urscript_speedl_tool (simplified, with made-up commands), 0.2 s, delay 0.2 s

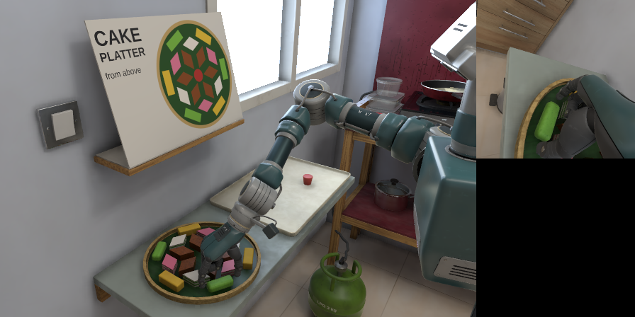R -40 629 674, 0 100 0, -91 0 -41, 51, tips 15 2 124, 15 92 125, 6 44 74, -10 40 66, -22 39 59. Base. Camera 666, 0 42 91, 100 -1 0

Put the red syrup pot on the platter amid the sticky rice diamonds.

speedl(in_tool([-0.052, -0.075, -0.047, -0.01, 0.00, 0.09]), a=5)
rq_move(117)
set_thumb([0.000, 0.000, 0.000])
set_index([0.000, 0.000, 0.000])
set_middle([0.000, 0.000, 0.000])
set_ring([0.000, 0.000, 0.000])
set_little([0.000, 0.000, 0.000])
set_base([0.000, 0.000, 0.00])
